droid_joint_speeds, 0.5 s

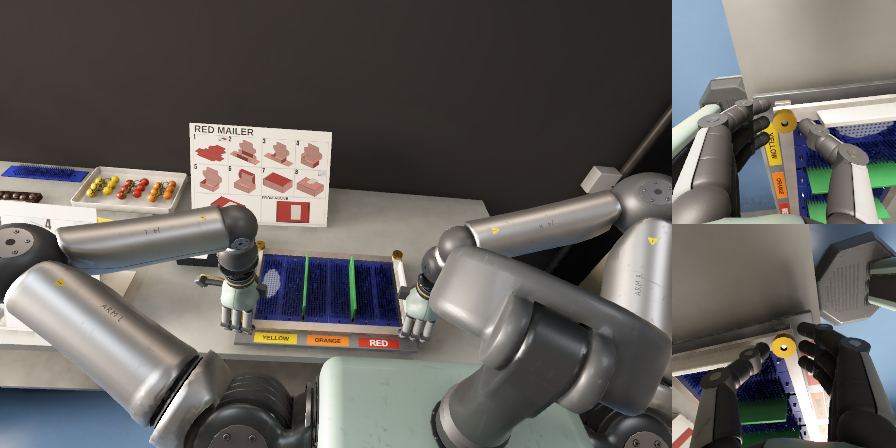R joints 126 21 -119 130 -59 14 25, 399 -85 51, 6 -1 -100, -98 18 -6, 33, tips 0 -26 145, 23 24 146, 0 25 147, -23 24 146. L joints 134 63 -131 134 -75 10 -33, 396 308 51, 4 0 -100, 98 -17 4, 33, tips 0 27 145, 23 -24 147, 0 -25 147, -23 -24 146. Torso joints 669. Base. Camera -81 181 806, 73 -8 -68, 0 -99 11

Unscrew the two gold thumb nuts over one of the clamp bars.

[-0.10, 0.05, 0.11, -0.02, -0.13, -0.02, 2.01, 0.74, 0.000, 0.000, 0.000, 0.000, 0.000, 0.000, 0.000, 0.000, 0.000, 0.000, 0.000, 0.000, 0.05, -0.02, -0.07, -0.01, 0.04, 0.01, -2.05, 0.74, 0.000, 0.000, 0.000, 0.000, 0.000, 0.000, 0.000, 0.000, 0.000, 0.000, 0.000, 0.000, 0.001, 0.000, 0.000, 0.000]
